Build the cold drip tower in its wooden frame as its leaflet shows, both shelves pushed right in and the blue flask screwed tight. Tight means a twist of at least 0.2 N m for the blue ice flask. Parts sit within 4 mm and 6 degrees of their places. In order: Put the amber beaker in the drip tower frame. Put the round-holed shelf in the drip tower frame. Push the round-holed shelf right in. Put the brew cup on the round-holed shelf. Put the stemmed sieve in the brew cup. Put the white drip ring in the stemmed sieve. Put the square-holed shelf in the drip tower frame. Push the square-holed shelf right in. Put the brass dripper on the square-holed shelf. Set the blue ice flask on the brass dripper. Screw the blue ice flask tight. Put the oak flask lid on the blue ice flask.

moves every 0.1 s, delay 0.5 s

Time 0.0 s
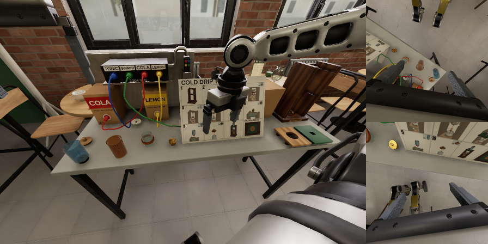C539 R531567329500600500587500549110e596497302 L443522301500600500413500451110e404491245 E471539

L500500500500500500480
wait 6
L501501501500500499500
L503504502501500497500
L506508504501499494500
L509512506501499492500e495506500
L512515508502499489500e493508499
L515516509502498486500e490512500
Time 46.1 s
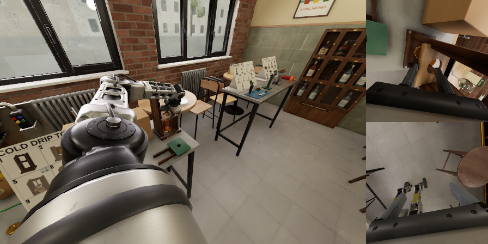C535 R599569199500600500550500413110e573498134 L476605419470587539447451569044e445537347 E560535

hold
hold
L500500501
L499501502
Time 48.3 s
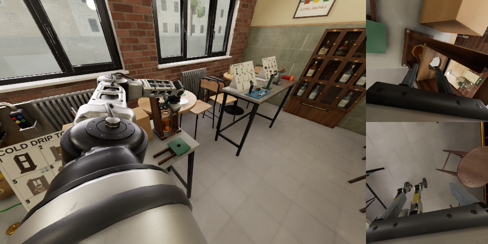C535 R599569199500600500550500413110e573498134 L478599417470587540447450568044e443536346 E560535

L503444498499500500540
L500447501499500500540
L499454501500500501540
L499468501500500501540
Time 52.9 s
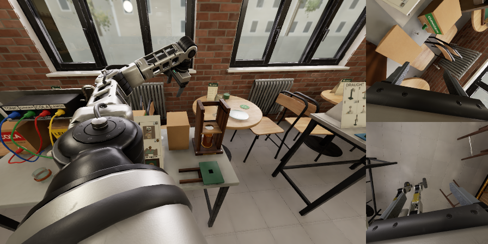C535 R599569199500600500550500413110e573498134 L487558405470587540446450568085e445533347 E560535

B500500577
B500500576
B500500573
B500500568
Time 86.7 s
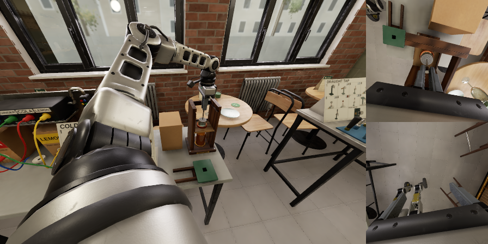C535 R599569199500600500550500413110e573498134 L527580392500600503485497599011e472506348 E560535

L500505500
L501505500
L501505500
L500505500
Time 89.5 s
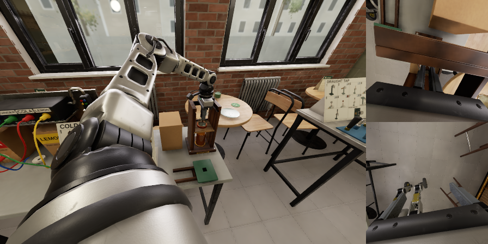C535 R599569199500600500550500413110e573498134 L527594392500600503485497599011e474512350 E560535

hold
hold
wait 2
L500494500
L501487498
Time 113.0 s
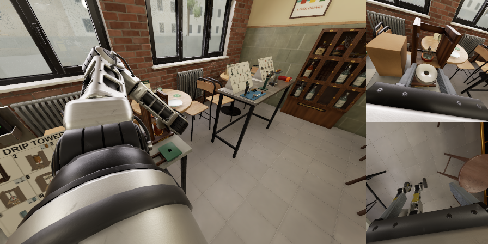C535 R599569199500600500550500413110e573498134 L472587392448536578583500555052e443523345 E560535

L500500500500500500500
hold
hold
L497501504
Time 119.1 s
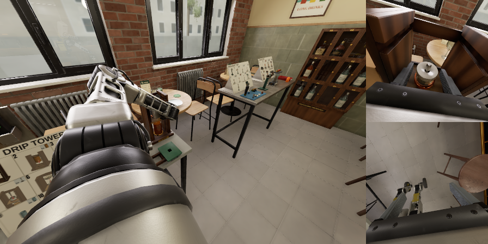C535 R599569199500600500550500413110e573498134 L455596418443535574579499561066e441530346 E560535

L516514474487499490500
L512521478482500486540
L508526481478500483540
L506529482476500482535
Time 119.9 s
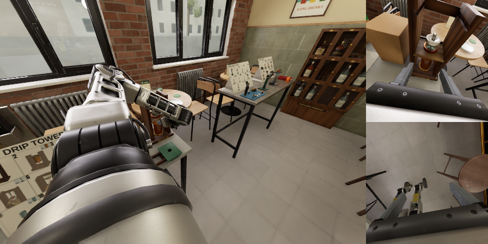C535 R599569199500600500550500413110e573498134 L473601392452562562579499562090e442525345 E560535

L507526483478500483500
L507526486481500485500
L505528490488500490500
L502530495494500495500
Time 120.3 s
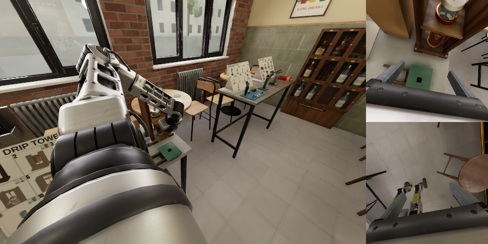C535 R599569199500600500550500413110e573498134 L475613385471588537578500562110e441517343 E560535

L501524497
L500516499
L500507500500500500500
L500502500
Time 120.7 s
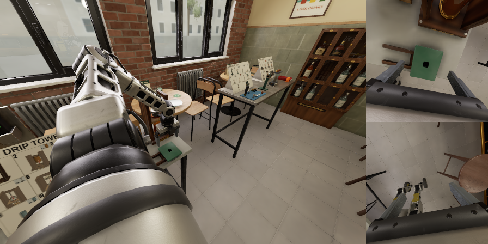C535 R599569199500600500550500413110e573498134 L478626377498600503578500562110e439522343 E560535

hold
hold
hold
L501506499
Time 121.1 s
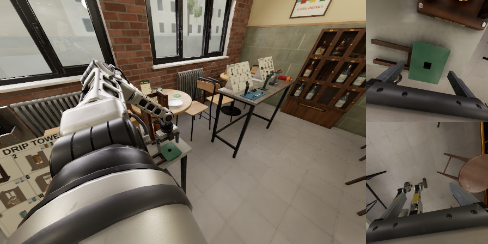C535 R599569199500600500550500413110e573498134 L479635376500600500578500562110e439528344 E560535

L502513499
L503517499500501500500
L503517499
L502514500
L501509500501500500500
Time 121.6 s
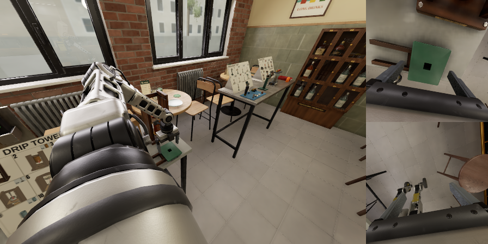C535 R599569199500600500550500413110e573498134 L479635376500600500578500562110e439529345 E560535

L500504500
hold
hold
L500500500500500500460
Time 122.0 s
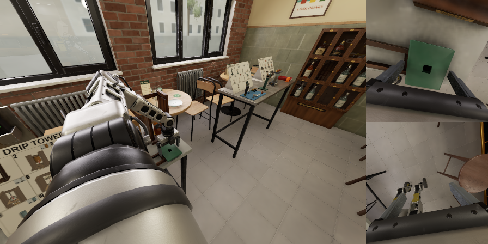C535 R599569199500600500550500413110e573498134 L480643375500600500579500562110e440537345 E560535

L500500500500500500460
L500500501500500500460
L500500501500500500490
L500500500500500500490
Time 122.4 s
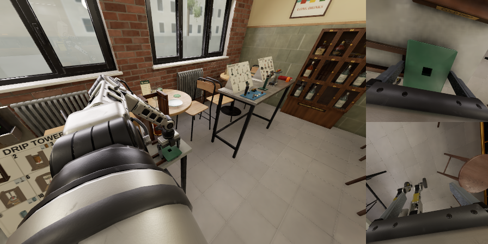C535 R599569199500600500550500413110e573498134 L480644375500600500579500562110e440537345 E560535

L500500500500500500490
hold
hold
hold
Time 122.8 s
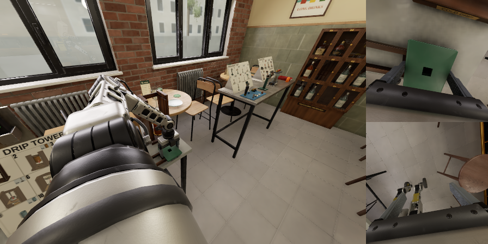C535 R599569199500600500550500413110e573498134 L480644376500600500579500562099e440537345 E560535

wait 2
L500494500
L501485500
L501473501500498500500
L500464501500494500500
L498461505500486500500
L497462508499477500500
L497462510499471500500
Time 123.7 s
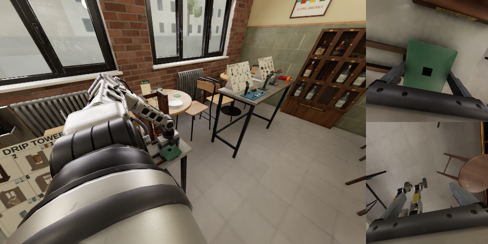C535 R599569199500600500550500413110e573498133 L480643375500600500579500561099e440536345 E560535

L496462511500468500500
L496462512500467500500
L498461512500467499500
L498462513500467500500
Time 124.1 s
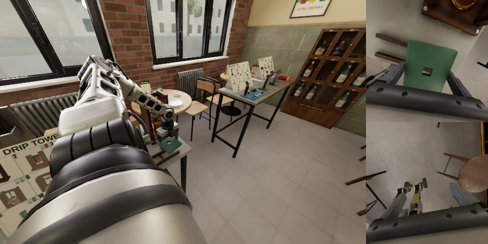C535 R599569199500600500550500413110e573498134 L479625378500600500564500577099e439521343 E560535

L498462513499467500500
L498462514499467500500
L497462514500468500500e505482494
L496463512500469500500e506481494
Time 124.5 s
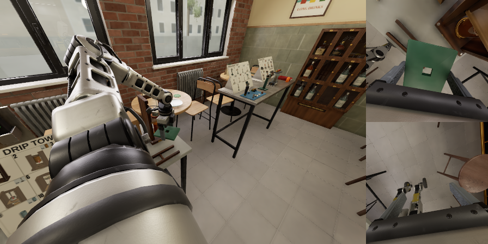C535 R599569199500600500550500413110e573498134 L478608383500600501519499598099e438511340 E560535

L497466510500472500500e505484494
L498476507500479500500
L498487505500487500500
L499494503500494500500
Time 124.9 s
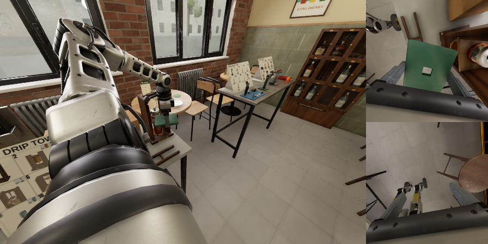C535 R599569199500600500550500413110e573498134 L477591389500600500469500595099e439503337 E560535

L499498501
hold
hold
hold
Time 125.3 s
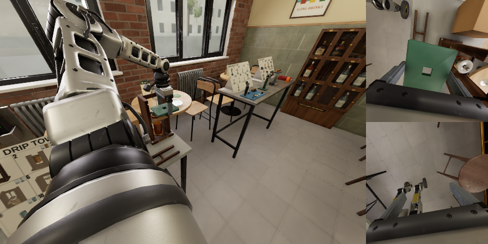C535 R599569199500600500550500413110e573498134 L476580392500600500440500580099e441498335 E560535

L498500502
L496500505
L495500508
L495500509500500501500
L495499509
L495499507
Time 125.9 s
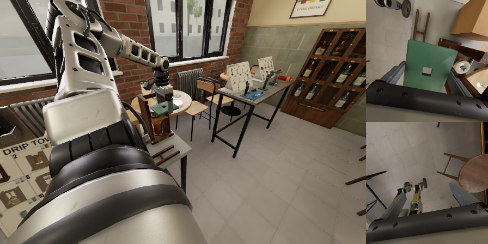C535 R599569199500600500550500413110e573498134 L476580393500600500439500579099e441499335 E560535

L497499504
hold
hold
hold
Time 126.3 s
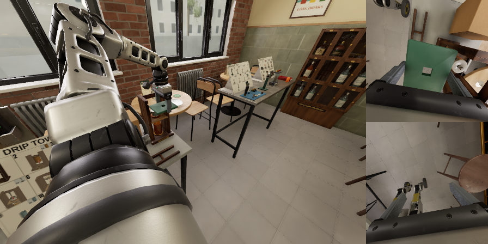C535 R599569199500600500550500413110e573498134 L473580396499600500439500579099e441501336 E560535

hold
hold
L499499501
L498498503
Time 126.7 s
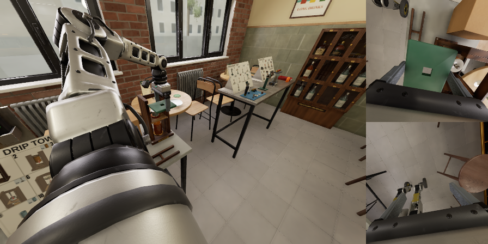C535 R599569199500600500550500413110e573498134 L472580398499600500439500579099e441501337 E560535

L497499504
L497500504
L497500504
L497500505
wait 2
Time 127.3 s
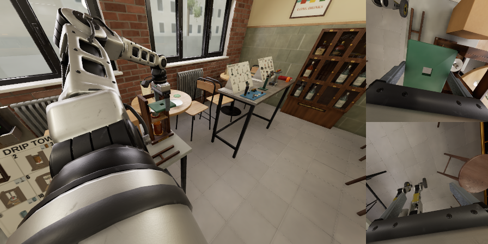C535 R599569199500600500550500413110e573498134 L472579398500600500439500579099e441502337 E560535

L493500507
L490500512
L488499516
L489499514
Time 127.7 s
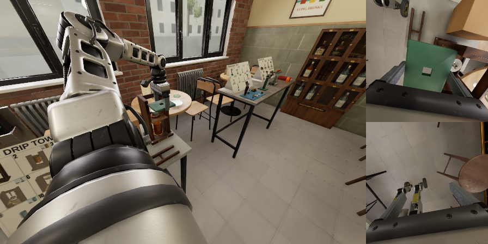C535 R599569199500600500550500413110e573498134 L471579399500600499437501578099e441503338 E560535

L489499514e505507506
L489499514
L489499515
L489499515
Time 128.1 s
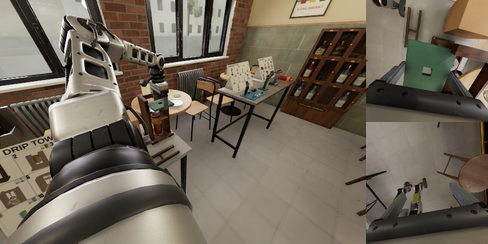C535 R599569199500600500550500413110e573498133 L469579402500600500439500579099e441504338 E560535

L490499513
L493499509500500500514
L496499504
hold
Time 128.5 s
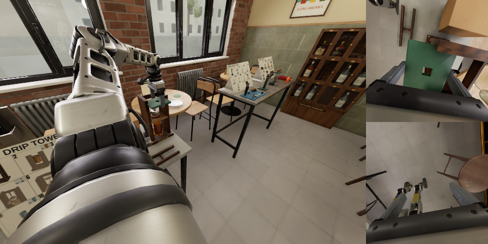C535 R599569199500600500550500413110e573498134 L463579410500600500439500579099e443510342 E560535

hold
L500500500501500501500
L501498500503500503500
L501495500506500505500
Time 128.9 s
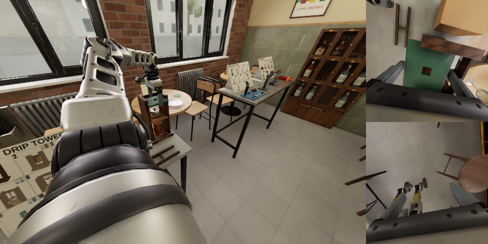C535 R599569199500600500550500413110e573498134 L460579414500600500438500579110e445514344 E560535

L500491499511500508500
L500488498514500510500
L499487498515500511500e504466484
L498488500513500510500
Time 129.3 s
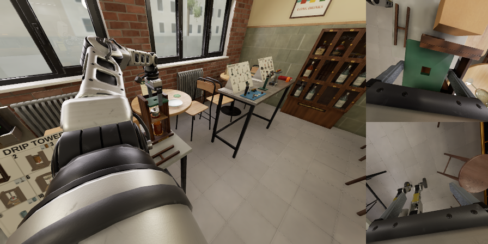C535 R599569199500600500550500413110e573498134 L460579414499600501438498579110e445513344 E560535

L496492503508500507500
L494496507504500503500
L493499509502500501500
L493501508
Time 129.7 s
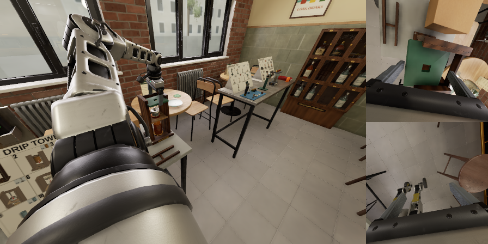C535 R599569199500600500550500413110e573498134 L460574413483596521441473576110e444500338 E560535

L496501504
hold
hold
L500500501
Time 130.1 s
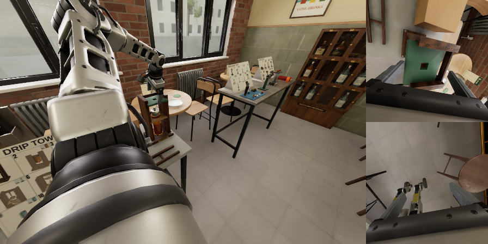C535 R599569199500600500550500413110e573498134 L457572416477593529443463573110e445496336 E560535

L499500502
L498500503
L497500504
L497500504
L498500504
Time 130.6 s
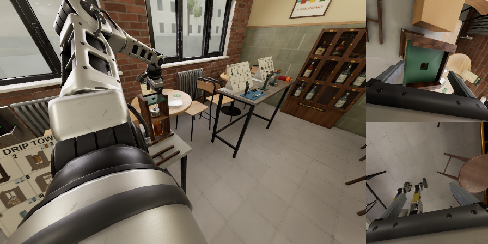C535 R599569199500600500550500413110e573498134 L456572417477593530443463573110e445497337 E560535

L498500503
L498500503
hold
hold
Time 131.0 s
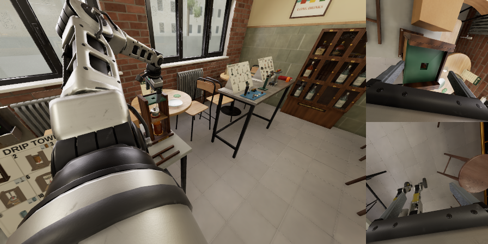C535 R599569199500600500550500413110e573498134 L455572418477593529443463573110e445499337 E560535

L500496500
L502491497
L507486491
L512482485
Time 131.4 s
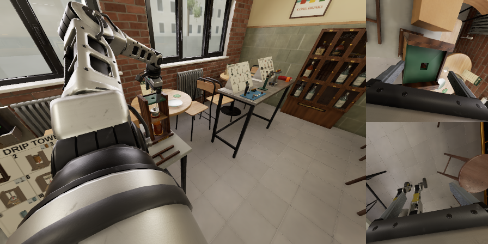C535 R599569199500600500550500413110e573498134 L455572419478593529443464574110e445499338 E560535

L516482480e503479486
L518485476500500500460e504478485
L519488475500500500460
L518489477500500500461
L514492483
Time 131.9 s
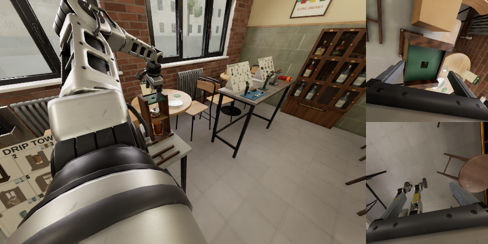C535 R599569199500600500550500413110e573498134 L457568416477593529443463573110e445494334 E560535

L509495490
L504498495
hold
hold
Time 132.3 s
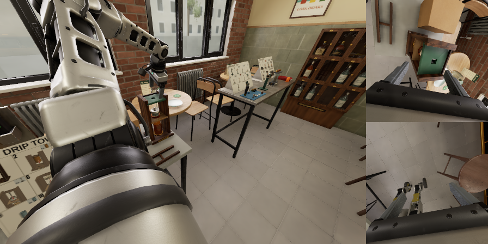C535 R599569199500600500550500413110e573498134 L465561406477593530443462573065e446486328 E560535

hold
B500500503
B500500510
B500500521
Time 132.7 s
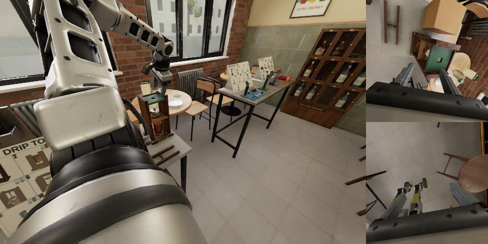C535 R599569199500600500550500413110e573498134 L469559401477593530443462573065e446484326 E560535

B500500533
R500500501 L499501500 B500500544
B500500553
L499500500 B500500561
B500500567
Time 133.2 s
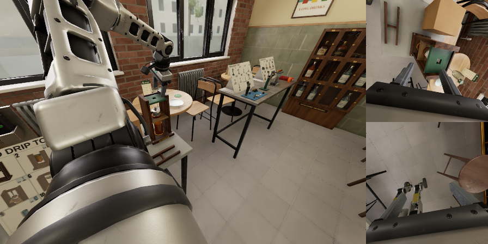C535 R599569199500600500550500413110e574498135 L468559402477593530443462573065e445484326 E560535

R500500501 L499500500 B500500572
L499500500 B500500575
B500500577
B500500577
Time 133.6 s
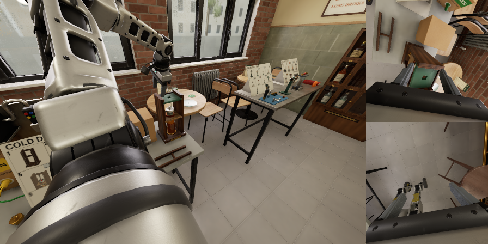C535 R599569199500600500550500413110e575498136 L468559401477593530443462573065e444484325 E560535

B500500575
B500500570
B500500565
B500500559
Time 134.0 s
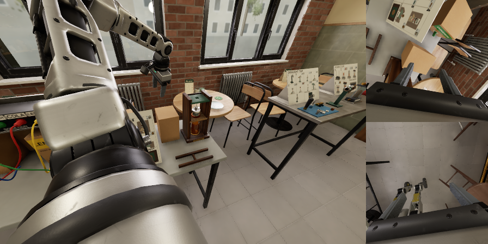C535 R599569200500600500550500413110e573498134 L468559401477593530443462573065e446484326 E560535

B500500551
R500500499 B500500541
L501500500 B500500530
R500500499 B500500519
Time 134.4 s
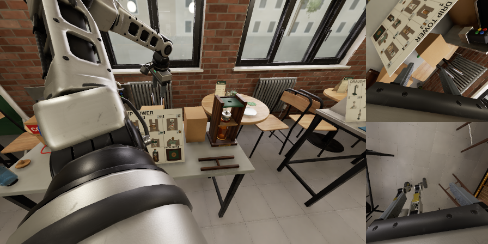C535 R599569200500600500550500413110e575498136 L468559401477593530443463573065e444484325 E560535

L501500500 B500500508
R500500499 L502500500
hold
hold
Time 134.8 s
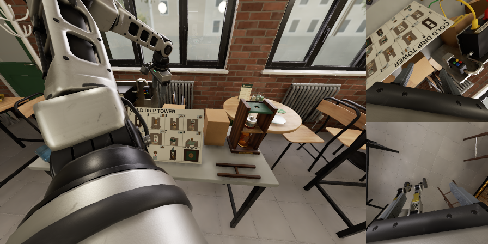C535 R599569199500600500550500413110e574498135 L468559401477593530443463573065e445484326 E560535

hold
L498501494e492502497
L496502485499501499500e483504493
L493505472497503499500e474504486
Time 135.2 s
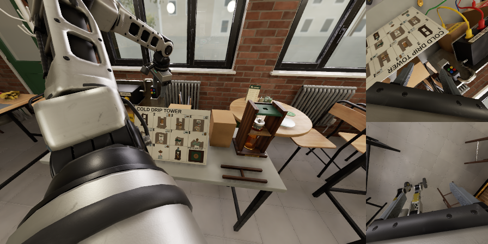C535 R599569199500600500550500413110e573498134 L469559402477593530443462573065e446484327 E560535

L490508460496504499500e468504479
L486509449495505498500e459509472
L484510443494505498500e452519467
L482514445494505498500e455527468
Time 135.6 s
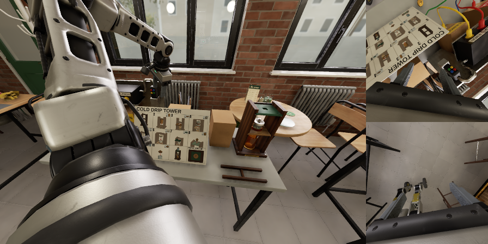C535 R599569199500600500550500413110e573498133 L468560400477593530443463573065e443485325 E560535

L481518452494505498500e460530470
L479523460494506498500e465534472
L475527468494506498500e473530472
L472532477494506498500e482519475
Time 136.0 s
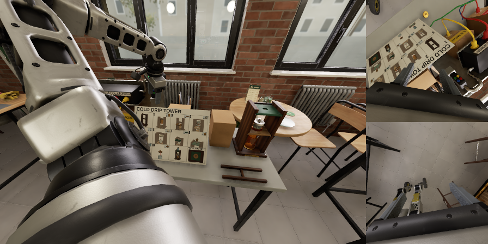C535 R599569199500600500550500413110e573499134 L463563381482595525447469579065e425490313 E560535

L470537486495506498500e489512481
L467542495495506498500e493512490
L463545502495505498500e496510499
L462546505495505498500e497510505
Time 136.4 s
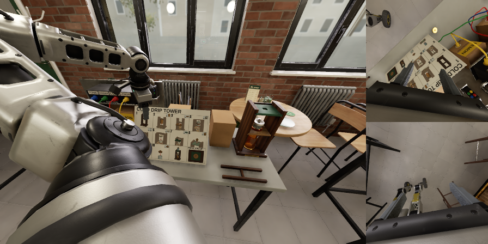C535 R599569199500600500550500413110e573498134 L454572361487597519454477586065e410503300 E560535

L462547504495506498500e497516508
L463547506495506497500
L465545510496506497500
L471540522496505498500
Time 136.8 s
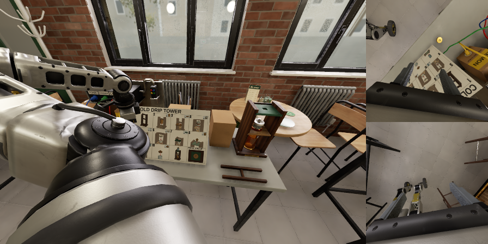C535 R599569199500600500550500413110e573498134 L440589356492599512461485591065e406509295 E560535

L479535532496505498500
L488533528498504499500
L495532517499502499500
L499525507
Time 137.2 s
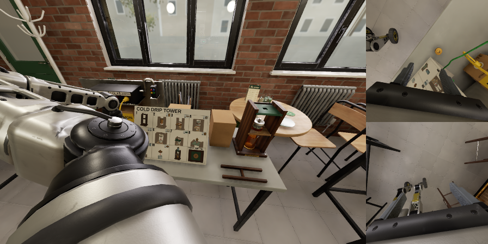C535 R599569199500600500550500413110e573498134 L424610359497600505469494595065e405518300 E560535

L500516502
L500508500
L500503500
hold
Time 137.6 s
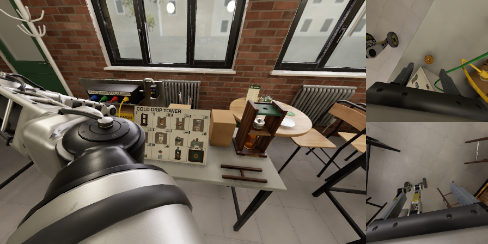C535 R599568199500600500550500413110e573498133 L416624368500600500475500597065e407527310 E560535

hold
hold
hold
L501504500
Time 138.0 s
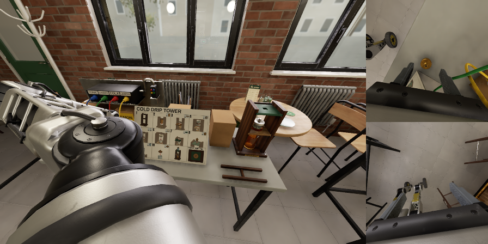C535 R599569199500600500550500413110e573498134 L415632370500600500475500597065e409532315 E560535

L501509500
L502514500
L503516499500500501500
L502515499
L501513500
L500510500
